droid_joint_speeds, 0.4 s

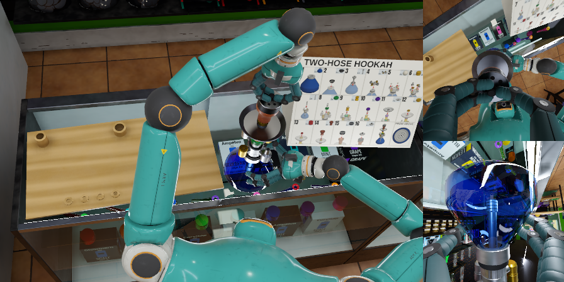R joints 62 56 -52 117 102 -36 -118, 409 31 83, 9 90 -42, -100 8 -2, 94, tips 0 -56 145, 12 61 146, -12 49 146. L joints 147 39 -98 60 -42 108 -45, 413 39 381, 1 2 -100, -12 -99 -2, 2, tips 0 11 129, 12 -8 130, -12 -9 130. Torso joints 485. Base. Camera -257 95 1190, 54 6 -84, 22 -97 7

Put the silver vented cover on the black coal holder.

[0.00, 0.00, 0.00, 0.00, 0.00, 0.00, 0.00, 0.37, 0.000, 0.000, 0.000, 0.000, 0.000, 0.000, 0.000, 0.000, 0.000, 0.00, 0.03, 0.00, 0.06, 0.00, -0.03, 0.02, 1.00, 0.000, -0.003, -0.001, 0.000, -0.004, 0.002, 0.000, 0.000, 0.000, 0.000, 0.000, 0.000, 0.000]
